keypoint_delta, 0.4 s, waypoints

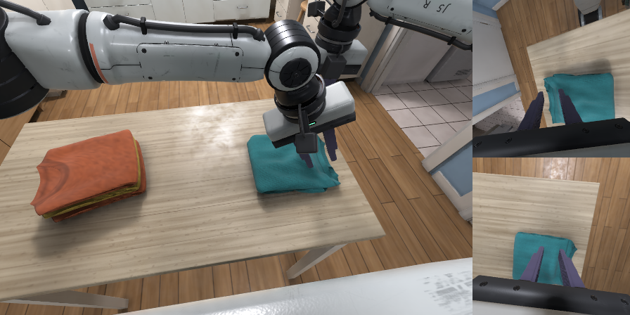R 163 365 398, -7 100 -3, 99 7 11, 36. L 175 367 268, 45 89 8, -89 45 -7, 36. Base. Head -8 54. Camera 1276, 0 81 59, 100 0 0

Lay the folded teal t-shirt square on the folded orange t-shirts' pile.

R350514474566513515572478515 L405504481452509500468525503 B500500500
